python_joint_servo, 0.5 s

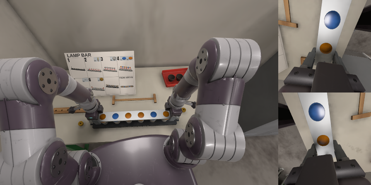R joints 15 -4 39 131 1 13 -98, 262 -243 93, 1 0 -100, 99 -14 1, 56. L joints -6 2 38 120 0 20 -92, 318 161 93, 0 0 -100, -99 14 0, 56. Torso joints 729. Base. Camera 11 -14 743, 55 -10 -83, -19 -98 0
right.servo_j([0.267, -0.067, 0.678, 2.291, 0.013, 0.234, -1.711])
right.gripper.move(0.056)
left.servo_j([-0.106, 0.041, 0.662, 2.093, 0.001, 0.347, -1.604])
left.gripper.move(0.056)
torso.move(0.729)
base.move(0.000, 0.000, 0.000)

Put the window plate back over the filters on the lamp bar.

right.servo_j([0.268, -0.059, 0.689, 2.287, 0.018, 0.217, -1.715])
right.gripper.move(0.046)
left.servo_j([-0.103, 0.052, 0.670, 2.088, 0.002, 0.334, -1.609])
left.gripper.move(0.045)
